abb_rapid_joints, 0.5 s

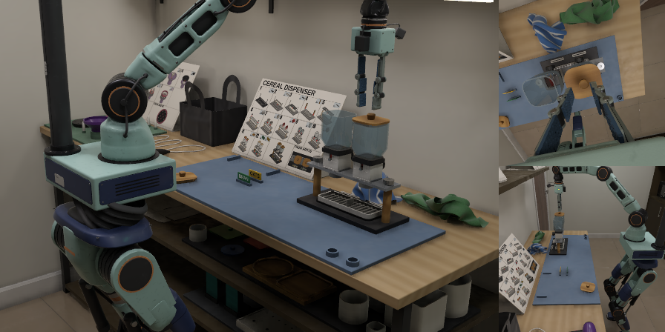R joints 34 41 9 53 -6 86 -26, 564 -307 341, 0 -1 -100, -1 -100 1, 38. Torso joints 390. Base. Camera -716 -1325 669, 62 72 -30, 76 -65 1
MoveAbsJ [34.1,41.4,9.3,53.1,-6.5,85.7,-26.0], vmax, fine, tool0;
g_MoveTo 37.7;
Set_torso [390.4];
Set_base [0.0,0.0,0.0];

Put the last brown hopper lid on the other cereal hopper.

MoveAbsJ [33.3,24.8,12.1,80.4,-5.3,75.2,-28.9], vmax, fine, tool0;
Set_base [0.0,-0.1,0.0];
